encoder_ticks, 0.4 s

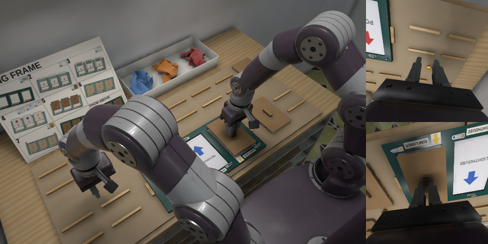R joints -10 11 33 108 5 26 6, 385 -120 59, 3 4 -100, -1 100 4, 13. L joints 23 22 12 104 0 42 -22, 412 341 111, -1 -1 -100, -2 100 -1, 30. Torso joints 655. Base. Camera -20 348 849, 53 -35 -78, -57 -82 -2
1930,2172,2420,3279,2104,2347,2111,13,2315,2304,2185,3233,2049,2524,1793,30,655,0,0,2048

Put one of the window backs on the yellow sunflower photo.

1932,2186,2426,3272,2112,2339,2107,0,2315,2304,2185,3232,2050,2525,1793,30,655,0,0,2048
